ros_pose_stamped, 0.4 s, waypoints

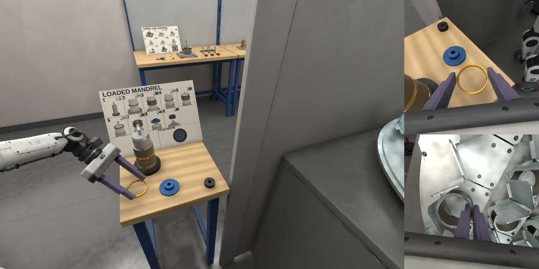R 407 -670 248, 7 -8 -99, 87 -48 11, 7. L 438 427 51, 18 -68 -71, -97 -26 1, 74. Base. Camera 150 37 588, 73 34 -59, 42 -91 0
right_pose: {position: {x: 0.4074, y: -0.6702, z: 0.2484}, orientation: {x: 0.862, y: 0.505, z: 0.011, w: 0.055}}
right_gripper: {position: 0.0075}
left_pose: {position: {x: 0.4377, y: 0.4269, z: 0.0512}, orientation: {x: 0.733, y: -0.563, z: 0.300, w: 0.235}}
left_gripper: {position: 0.0739}
base: {forward: 0.0000, left: 0.0000, turn_left: 0.000}

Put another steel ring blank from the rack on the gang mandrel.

right_pose: {position: {x: 0.3963, y: -0.6535, z: 0.3261}, orientation: {x: 0.860, y: 0.508, z: 0.012, w: 0.052}}
right_gripper: {position: 0.0000}
left_pose: {position: {x: 0.4536, y: 0.4356, z: 0.1880}, orientation: {x: 0.801, y: -0.460, z: 0.331, w: 0.192}}
left_gripper: {position: 0.0616}
base: {forward: -0.0001, left: 0.0000, turn_left: 0.000}
